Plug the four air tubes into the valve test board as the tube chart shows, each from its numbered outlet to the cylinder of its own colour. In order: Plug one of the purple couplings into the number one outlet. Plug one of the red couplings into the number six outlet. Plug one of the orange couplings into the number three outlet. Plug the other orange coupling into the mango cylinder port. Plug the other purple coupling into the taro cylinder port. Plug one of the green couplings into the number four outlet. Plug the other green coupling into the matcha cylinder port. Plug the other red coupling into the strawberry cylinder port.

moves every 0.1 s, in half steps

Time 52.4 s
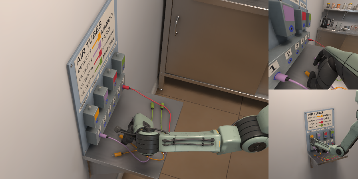C550 R498814462457588518537500593013t522534628i524579630m508552590r486548580e600763429

R500504500
R500502500
hold
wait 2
R493506499501502502500
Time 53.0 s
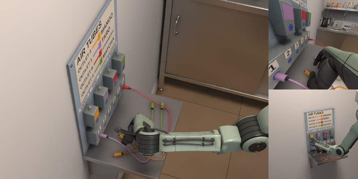C550 R498814462456588517537500593013t522534628i524579630m508552590r486548580e601764429

R487514500501504502500
R482520500501504502500
R485526501501504502500
R491524500501504502500
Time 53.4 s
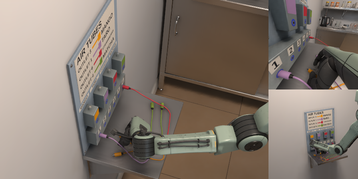C550 R495818462456588519540500592013t522534628i524579630m508552590r486548580e596761429

R497520499
R499518498
R500516500
R500510500
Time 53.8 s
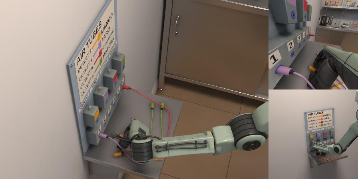C550 R494823461455587520541500591013t522534628i524579630m508552590r486548580e595760428

hold
hold
R500502500t500503500i500497500
R500504500t500504501i500496501
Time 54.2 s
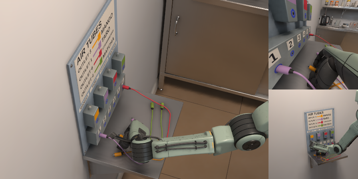C550 R494823461456587520541500591011t522535628i524578630m508552590r486548580e595760428

Rt500504500i500496500
Ri500495500
Rt500502500i501495500
Ri501495500
